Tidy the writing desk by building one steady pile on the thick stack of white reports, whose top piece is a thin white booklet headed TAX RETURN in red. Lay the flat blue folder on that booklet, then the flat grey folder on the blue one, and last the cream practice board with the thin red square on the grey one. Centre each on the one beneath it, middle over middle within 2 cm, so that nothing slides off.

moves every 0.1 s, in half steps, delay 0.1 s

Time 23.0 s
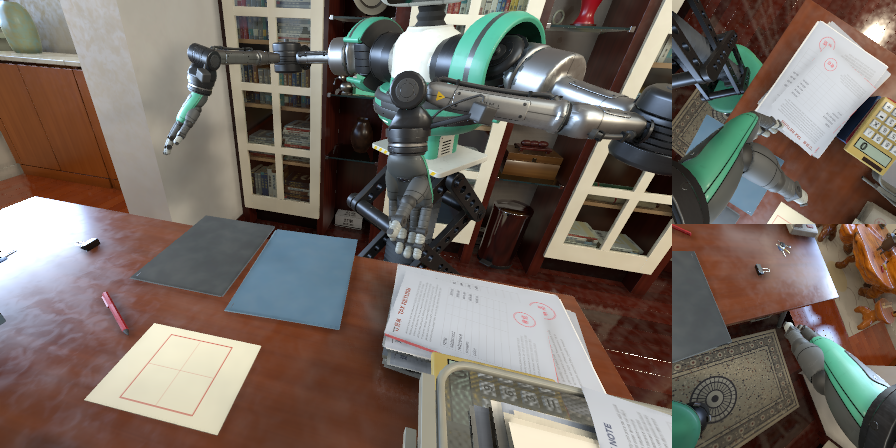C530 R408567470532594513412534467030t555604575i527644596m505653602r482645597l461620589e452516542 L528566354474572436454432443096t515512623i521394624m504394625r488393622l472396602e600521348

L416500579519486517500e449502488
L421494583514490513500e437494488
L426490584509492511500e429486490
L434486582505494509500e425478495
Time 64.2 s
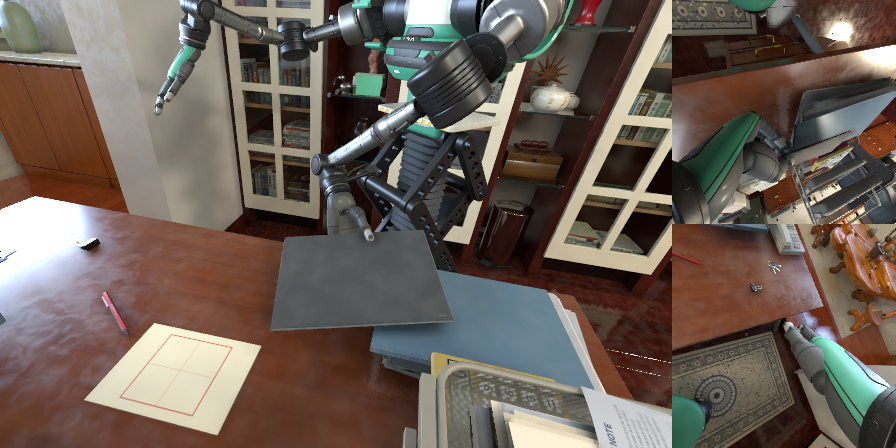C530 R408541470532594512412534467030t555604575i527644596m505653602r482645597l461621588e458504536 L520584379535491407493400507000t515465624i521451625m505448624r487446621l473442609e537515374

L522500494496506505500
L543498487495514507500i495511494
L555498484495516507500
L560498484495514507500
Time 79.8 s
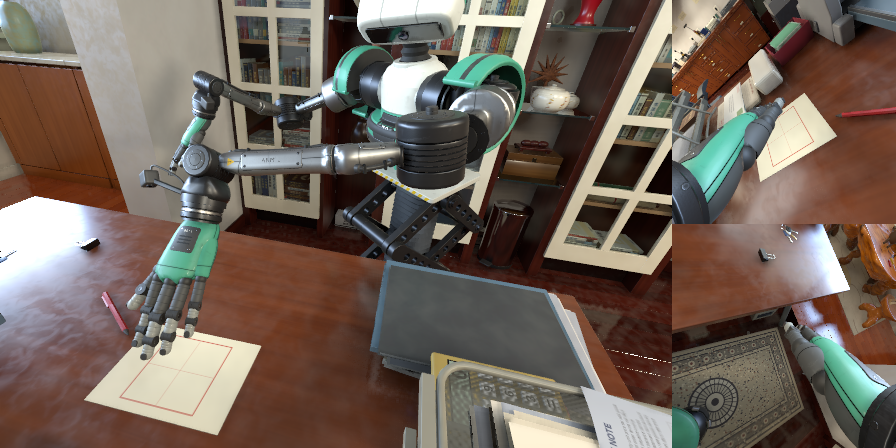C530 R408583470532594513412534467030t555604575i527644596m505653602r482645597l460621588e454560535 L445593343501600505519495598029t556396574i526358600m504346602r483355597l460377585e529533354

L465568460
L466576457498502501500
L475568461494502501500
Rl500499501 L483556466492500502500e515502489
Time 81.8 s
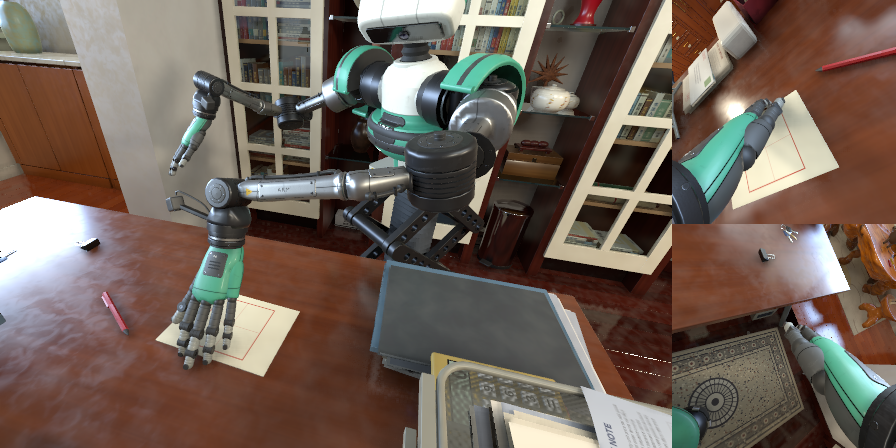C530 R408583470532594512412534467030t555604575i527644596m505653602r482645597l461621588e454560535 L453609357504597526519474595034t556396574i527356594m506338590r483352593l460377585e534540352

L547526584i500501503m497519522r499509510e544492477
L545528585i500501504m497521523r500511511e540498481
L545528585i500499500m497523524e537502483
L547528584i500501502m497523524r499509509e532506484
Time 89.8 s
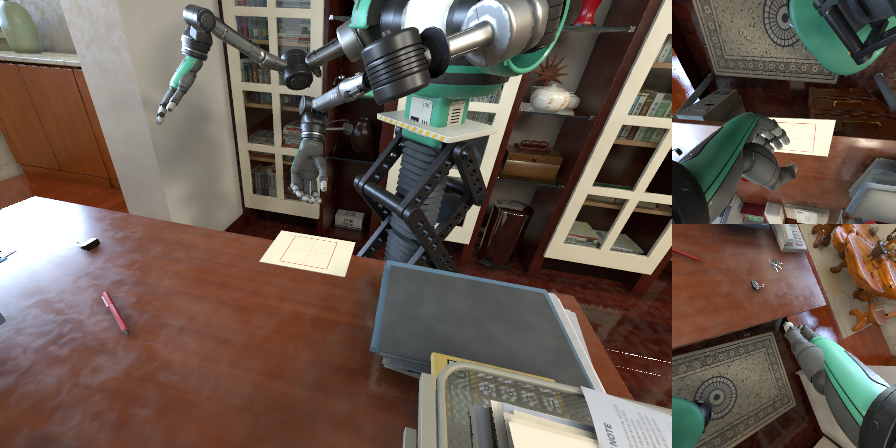C530 R408546470531594512412534467030t555604575i527644596m505653602r482645597l461621588e461524529 L493581426523538410534411470031t515476624i521430625m504430625r487430622l472427609e519510389

L499520505485554470500e509546523
L499530510487546473500e513552527
L498544513490536478500e515554530
L498566517492522486500e526566536
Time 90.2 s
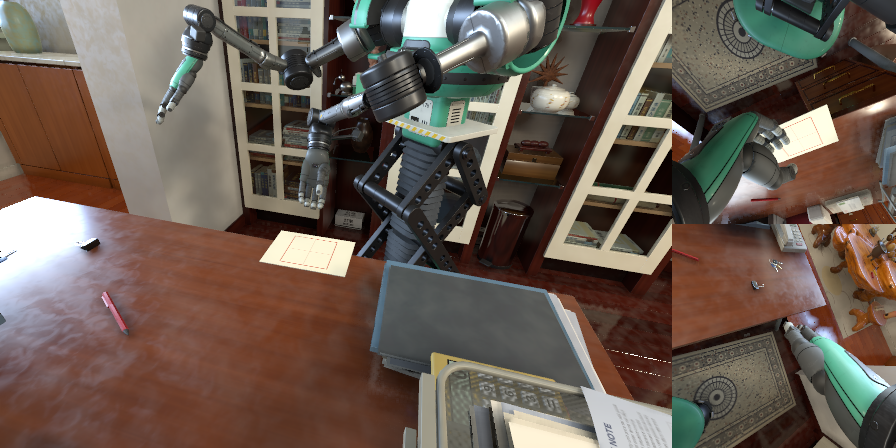C530 R408546470531594512412534467030t555604575i527644596m505653602r482645597l460621588e461524529 L492586427495526404503404473031t515476624i521430625m504430625r487430622l472427609e520518395

L499590519e536580542
Rl500502497 L499604514e546580543
L497606506e550572543
L498574501e538546526
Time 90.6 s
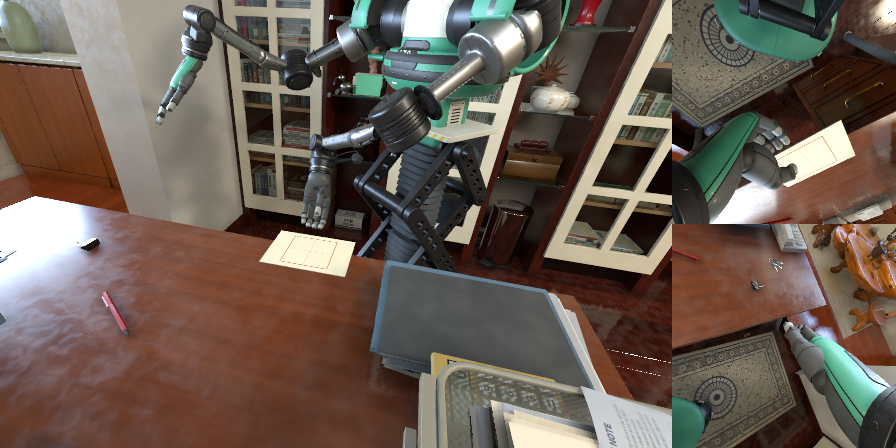C530 R408547470531594512412534467030t555604575i527644596m505653602r482645597l461621588e461524529 L492604430490524403497403476031t515476624i521430625m504430625r487430622l472427609e526534404

L498532501
hold
hold
L494508474493500500500e517512485
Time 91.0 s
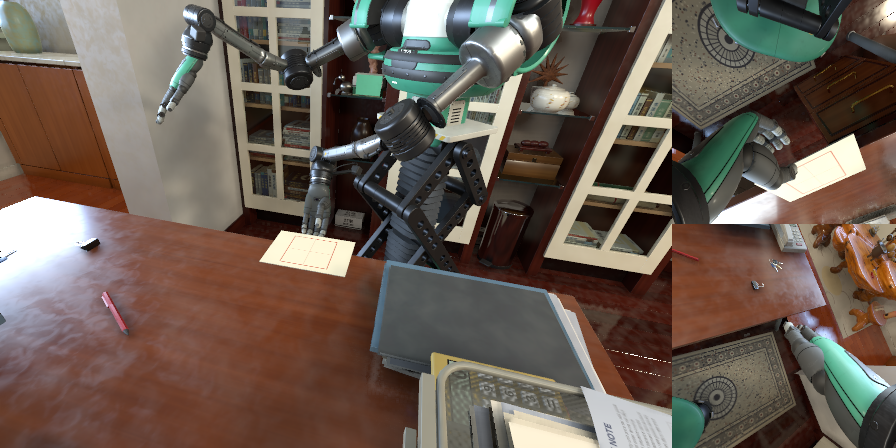C530 R408546470531594512412534467030t555604575i527644596m505653602r482645597l461621588e461524529 L492610431490524404498403476031t515476624i521430625m504430625r487430622l472427609e531539408

L491508445485500502500t500498500i500502500m500502500r500503500l500503500e528522481
L492508438480500502500t500496500i500504500m500504500r500505500l500505500e531524482
L491508445480502502500m500504500r500505500l500505500e530520487
L493508467t500496500i500504500m500505500l500504500e522514490
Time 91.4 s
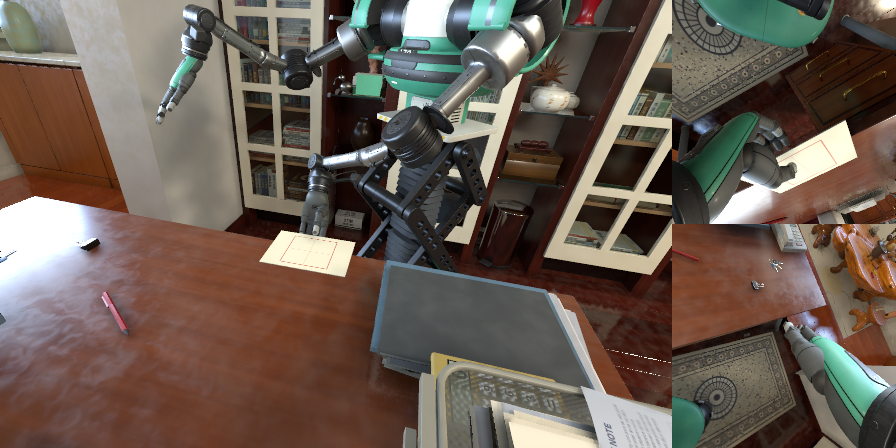C530 R408546470531594512412534467030t555604575i527644596m505653602r482645597l461621588e461524529 L491610420489513401499401487026t515474624i521433625m504433625r487433622l472431609e534542406

L495506491496500500500t500499500i500501500m499500500e511508491
Lt501490498i500505499m500502499r500501500
Lt500497500i500504500m500504500r500503500l500503500
Lt499498500r500505500l500506500
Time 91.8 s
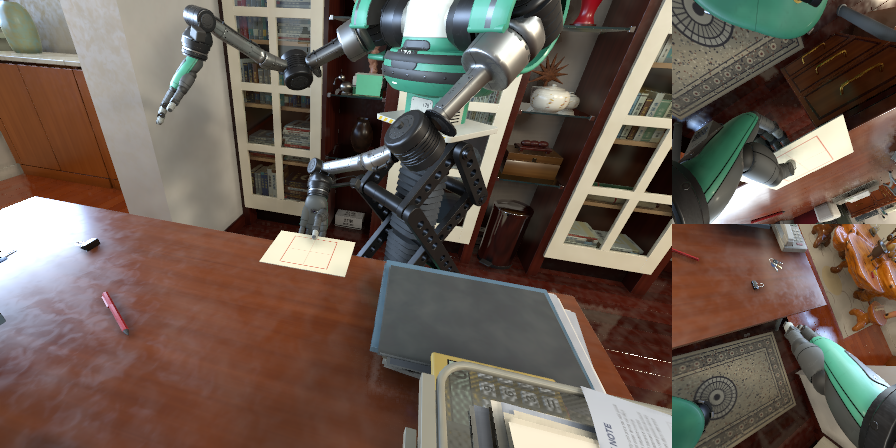C530 R408547470531594512412534467030t555604575i527644596m505653602r482645597l461621588e461524529 L490610417489510401500400490016t516468623i521437625m504435625r487436622l472434609e536544406

Lt499500501i500503501m500504501r500505500
Lt500498500i500504500m500504500r500505500l500506500
Lt500497500i500505500m500505500r500505500l500506500
Lt500497500i500505500m500505500r500505500l500506500
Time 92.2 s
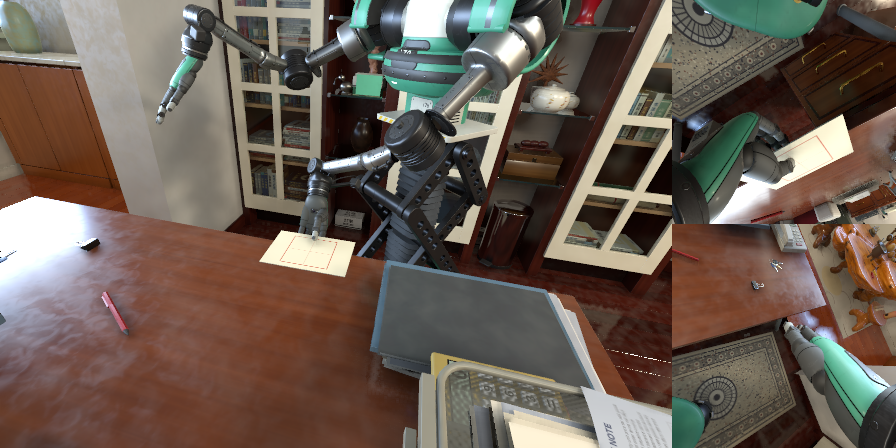C530 R408546470531594512412534467030t555604575i527644596m505653602r482645597l461621588e461524529 L491610417489510401500400490010t515466624i521441625m504441625r487442622l472441609e536544406

Lt500497500i500505500m500505500r500506500l501505500
Lt500497501i500505500m500505500r500505500
Lt500497501i500505500m500505500
Lt500496500
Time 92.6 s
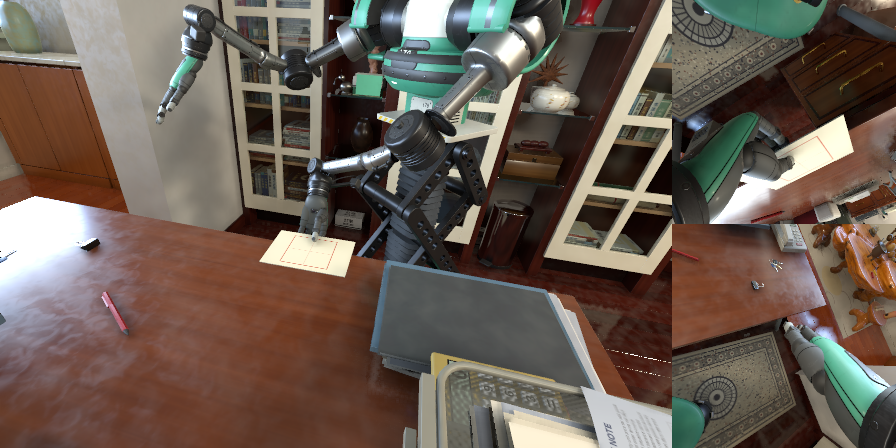C530 R408546470531594512412534467030t555604575i527644596m505653602r482645597l461621588e461524529 L490610417489510401499400490001t515463625i521447626m504447625r487448622l473447610e536544406

Lt501492497i500504498m500502499r500502499l500504500
Lt502481492i499509495m500504497r501504498
Lt503472487i498514493m501507496r501505498
Lt503471486m501507496l501503499
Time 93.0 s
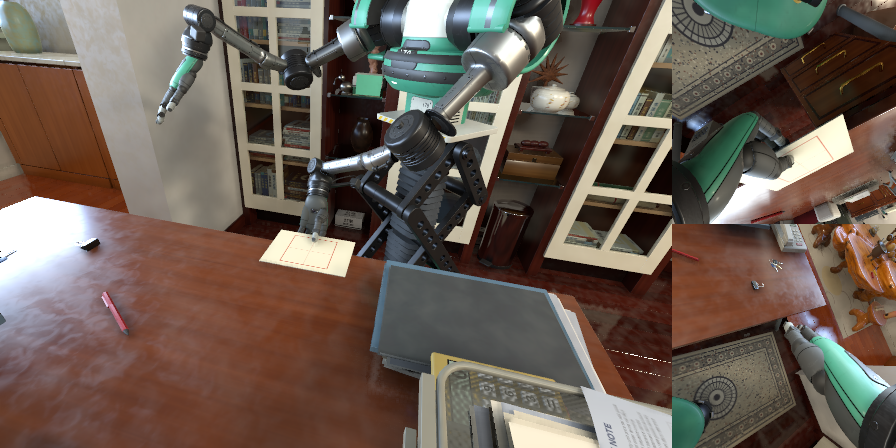C530 R408546470531594512412534467030t555604575i527644596m505653602r482645597l461621588e461524529 L490610417489510401499400490000t515462624i521450625m504449625r487449622l472449610e536544406

L496506500i500514494
Ll502503499
Rl500499500
hold
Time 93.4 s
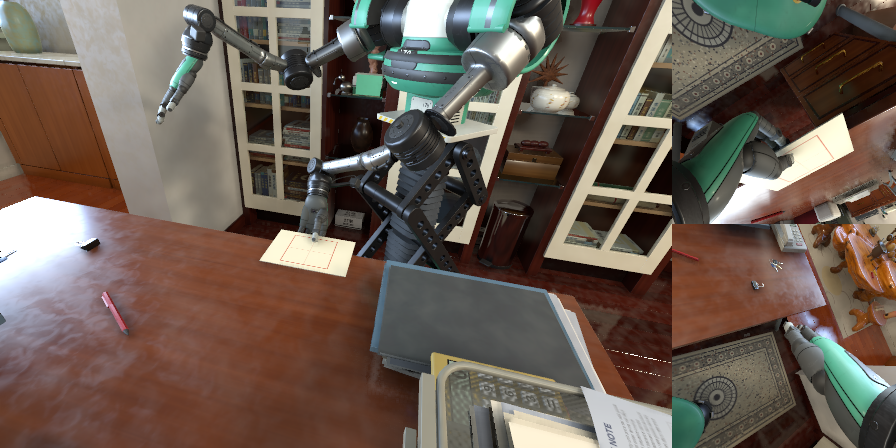C530 R408546470531594512412534467030t555604575i527644596m505653602r482645597l461621588e461524529 L490610417489510401499400491000t516461624i523450625m505450625r487450622l473449610e536544406

Rl499502497 Li496513494
Rl499504495
hold
hold
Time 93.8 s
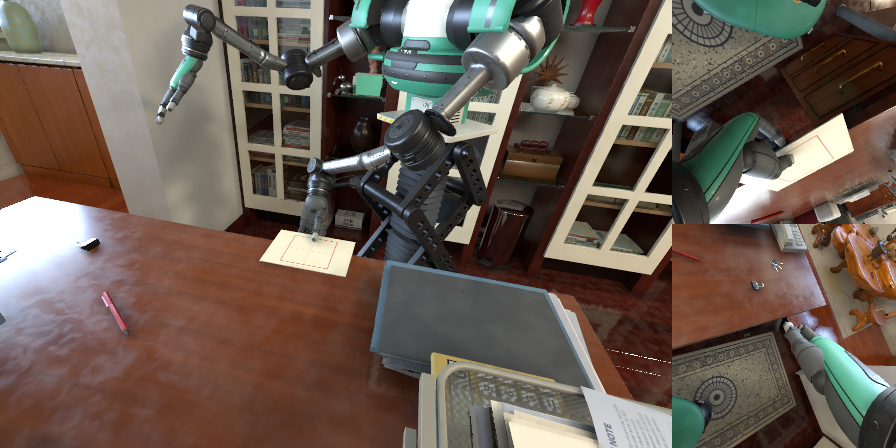C530 R408546470531594512412534467030t555604575i527644596m505653602r482645597l461620589e461524529 L490610417489510401499400491000t516461624i521450625m505450625r487450622l473449610e536544406

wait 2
L495474496496500493500e510502481
L496440489492500486500e504494472
L493428481490500487500e497482463
L491432477492500491500t502474488i499516493l499501500e461446453
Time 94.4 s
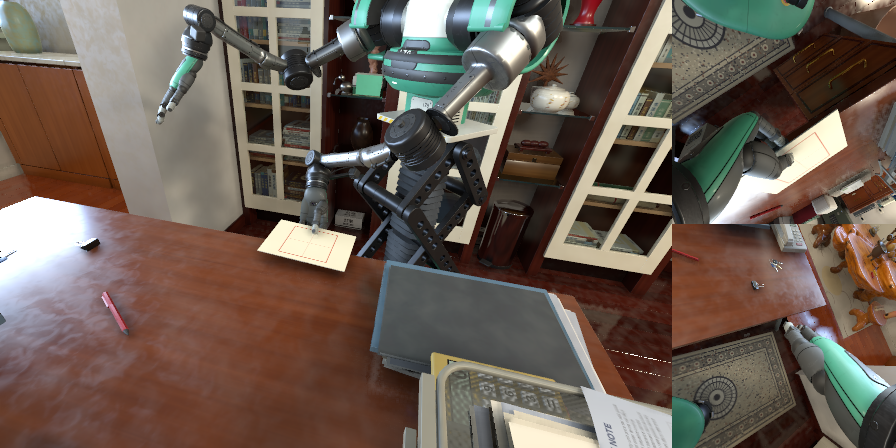C530 R408546470531594512412534467030t555604575i527644596m505653602r482645597l461620588e461524529 L490601416489507401493400494000t516460624i521449625m505450625r488451621l474452609e536543404

L490430471493500495500e436410445
L492422458489500497500e439394443
L497440463i502518492e464420458
L498476480496498500500e486464480
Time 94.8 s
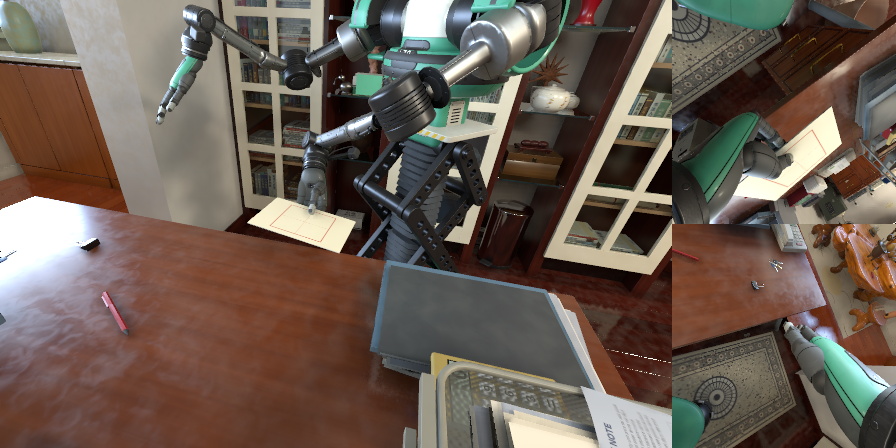C530 R408547470532594512412534467030t555604575i527644596m505653602r482645597l461620588e461524529 L489584408488501401490401500000t515460624i517448625m504450624r488453620l473453609e525526394

L498498497497498499500
hold
hold
hold
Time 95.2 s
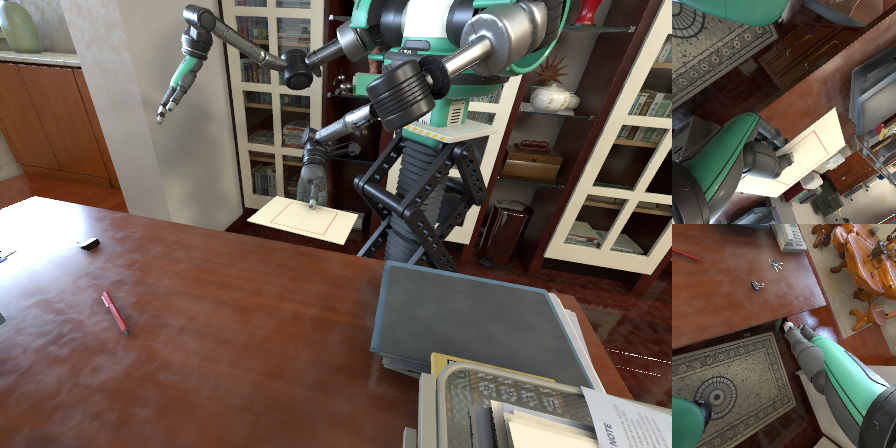C530 R408546470531594512412534467030t555604575i527644596m505653602r482645597l461621588e461524529 L489582407489500401489401502000t516460624i520448626m505450624r488452621l473453609e523521392

hold
L497508502t501474488i499517492r500501500
hold
hold
L502502496
